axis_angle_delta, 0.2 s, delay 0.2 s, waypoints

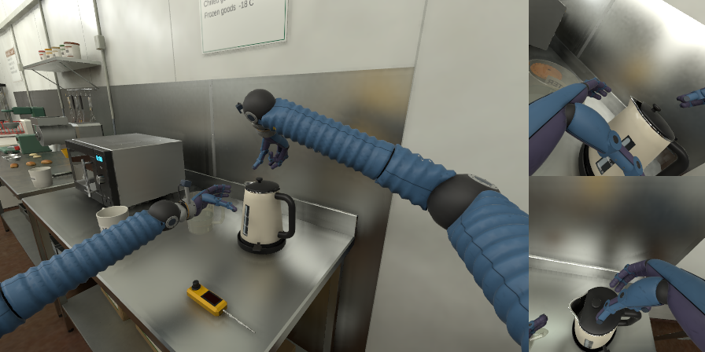R 908 -125 296, 39 24 -89, 43 -90 -6, 52, tips 15 8 144, 24 75 142, 6 75 142, -9 31 71. L 905 -27 181, 10 -99 -10, -99 -10 0, 116, tips 15 49 122, 23 -135 125, 6 -135 125, -11 -135 120. Camera 127 -13 495, 95 -14 -29, -14 -99 1

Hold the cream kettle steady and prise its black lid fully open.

right position: 0.6 0.4 -0.4; rotation: -0.84 0.46 -0.28 5.8; gripper: 5.1; index: 0.0 0.0 0.0; middle: 0.0 -0.1 0.0; ring: 0.0 0.0 -0.1
left position: 0.1 0.0 0.1; rotation: 0.14 0.71 0.69 0.3; thumb: 0.0 0.0 0.0; index: 0.0 0.0 0.0; middle: 0.0 0.0 0.0; ring: 0.0 0.1 0.1
